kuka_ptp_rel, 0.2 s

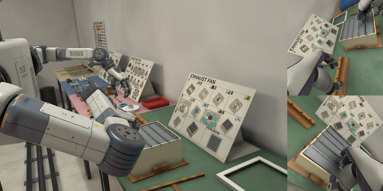R joints 60 6 -87 113 25 -100 80, 405 101 919, 0 -6 -100, 96 27 -1, 24, tips 17 20 106, 16 74 108, 6 43 74, -10 40 65, -21 39 59. L joints 98 99 -104 114 105 -52 -32, 420 421 1000, 0 0 -100, -77 64 0, 42, tips 15 -19 124, 23 -76 125, 6 -75 125, -10 -40 66, -21 -39 59. Torso joints 731. Base. Camera 353 -762 1346, 14 95 -29, 98 -17 -8

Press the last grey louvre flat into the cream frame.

R: PTP_REL {A1 -1.16, A2 0.70, A3 1.01, A4 1.65, A5 1.81, A6 -0.61, A7 1.88}
R: GRIP(24.5)
L: PTP_REL {A1 0.04, A2 -0.04, A3 0.06, A4 -0.03, A5 0.02, A6 -0.10, A7 0.05}
L: GRIP(42.0)
